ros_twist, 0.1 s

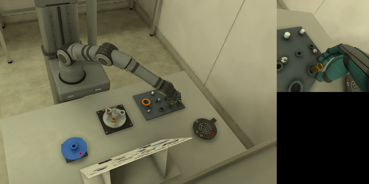R 429 450 54, 0 0 -100, -18 98 0, 30, tips 12 18 105, 20 61 105, 5 60 105. Base. Camera 1074 -185 1085, -56 36 -75, 42 90 12

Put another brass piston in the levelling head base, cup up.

twist: {linear: {x: 0.000, y: 0.000, z: 0.000}, angular: {x: 0.00, y: 0.00, z: 0.00}}
gripper: {position: 0.030}
thumb: {thumb_x: 0.000, thumb_y: 0.000, thumb_z: 0.000}
index: {index_x: 0.000, index_y: 0.000, index_z: 0.000}
middle: {middle_x: 0.000, middle_y: 0.000, middle_z: 0.000}
cmd_vel: {linear: {x: 0.000, y: 0.000}, angular: {z: 0.00}}
